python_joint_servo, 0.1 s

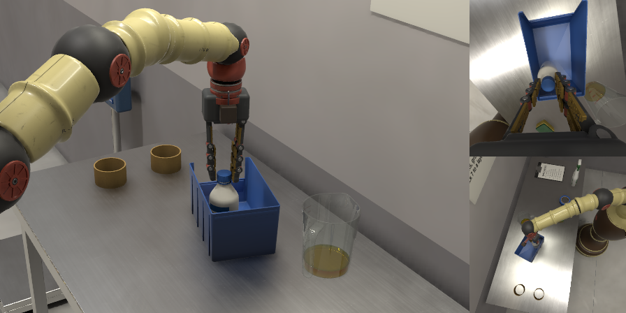R joints -31 58 4 45 0 74 143, 735 418 180, -1 0 -100, 92 -38 -1, 34. Torso joints 266. Camera 81 -655 845, 48 75 -45, 85 -53 2
arm.servo_j([-0.534, 1.004, 0.066, 0.780, 0.004, 1.297, 2.495])
arm.gripper.move(0.034)
torso.move(0.266)

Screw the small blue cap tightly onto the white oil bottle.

arm.servo_j([-0.534, 1.003, 0.066, 0.780, 0.003, 1.296, 2.495])
arm.gripper.move(0.060)
